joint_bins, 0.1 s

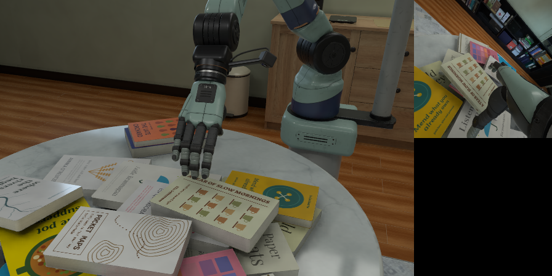R joints -34 38 50 95 -26 26 -8, 165 575 145, -1 0 -100, -12 99 0, 96, tips 15 -36 106, 21 130 107, 4 130 108, -12 131 105, -31 125 84. Camera -39 1197 505, 29 -85 -44, -94 -33 1

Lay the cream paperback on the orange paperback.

118 130 121 124 125 126 135 255 128 128 128 128 128 128 128 128 128 128 128 128 128 128 128
